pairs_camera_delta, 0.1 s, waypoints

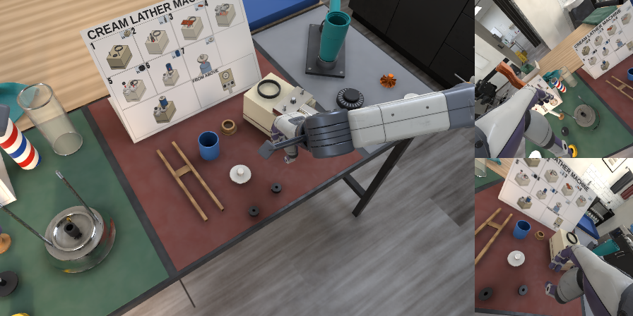R 104 -14 797, 1 54 84, -32 -80 51, 26, tips 16 29 123, 23 70 125, 6 71 124, -10 40 65, -21 39 59. L -310 39 434, 0 54 84, 54 71 -46, 96, tips 15 12 123, 21 -106 124, 4 -106 125, -13 -107 122, -28 -104 102. Camera 794, 0 -54 -84

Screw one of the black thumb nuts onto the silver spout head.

R: position x=-3 y=+22 z=+12 rotation rx=-0.2 ry=-2.9 rz=-3.7 grip=-4 thumb thumb_x=-1 thumb_y=-2 thumb_z=+0 index index_x=+0 index_y=+0 index_z=+0 middle middle_x=+0 middle_y=+0 middle_z=+0 ring ring_x=+0 ring_y=+0 ring_z=+1 little little_x=+0 little_y=+0 little_z=+0 | L: position x=+0 y=+0 z=+0
